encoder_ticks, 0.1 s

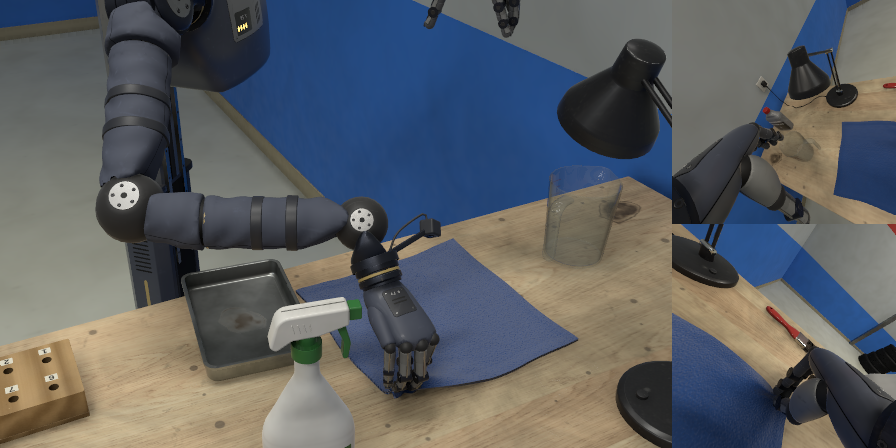R joints 18 49 -26 92 12 -71 69, 558 -459 932, 7 -7 -100, 73 -68 10, 0, tips 14 34 124, 21 47 124, 5 47 124, -12 47 122, -27 49 109. L joints 108 5 -81 87 -110 96 -100, 532 -85 1311, 0 0 -100, -100 0 0, 96, tips 15 12 123, 21 -106 124, 4 -106 125, -13 -107 122, -28 -104 102. Torso joints 838. Camera 710 -1238 1640, -28 82 -51, 95 32 0
2258,2607,1749,3098,2189,1243,2828,0,14,34,124,21,47,124,5,47,124,-12,47,122,-27,49,109,3272,2100,1130,3040,799,3145,909,96,15,12,123,21,-106,124,4,-106,125,-13,-107,122,-28,-104,102,838

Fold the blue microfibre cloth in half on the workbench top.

2245,2617,1754,3139,2167,1223,2845,0,17,51,118,20,37,121,5,43,123,-13,47,122,-27,49,109,3272,2099,1130,3037,798,3144,908,96,15,12,123,21,-106,124,4,-106,125,-13,-107,122,-28,-104,102,838
